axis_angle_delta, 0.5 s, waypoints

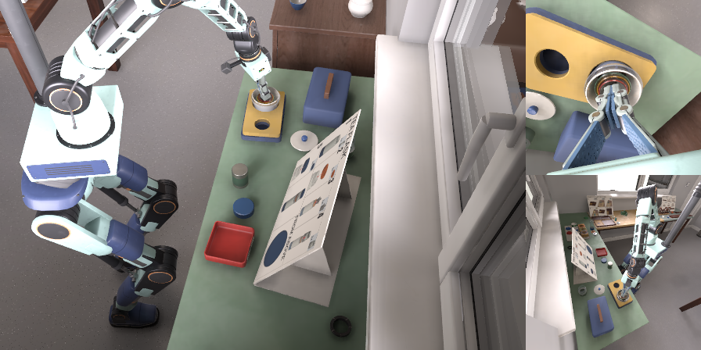R 524 230 71, 24 11 -96, -43 90 0, 0. Base. Camera 400 -955 1152, 6 62 -78, 99 -10 0

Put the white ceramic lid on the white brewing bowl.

position: 1.7 -2.9 3.8; rotation: 0.20 -0.50 -0.85 4.2; gripper: 4.0
base: 0.0 0.0 0.0
